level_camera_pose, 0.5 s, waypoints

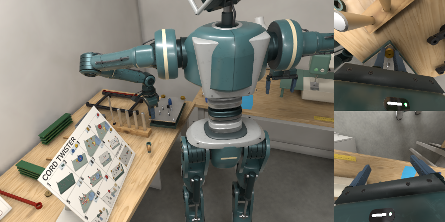R 508 703 1191, 0 100 0, -100 0 -3, 110. L -137 802 1189, 0 100 0, -38 0 93, 24. Base. Camera 869, -4 55 83, 100 7 0
R627676548500600500400500497110 L466700547500600500462500593024 B500500500

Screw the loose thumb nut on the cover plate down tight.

L466700548500600500560500580021 B499500500
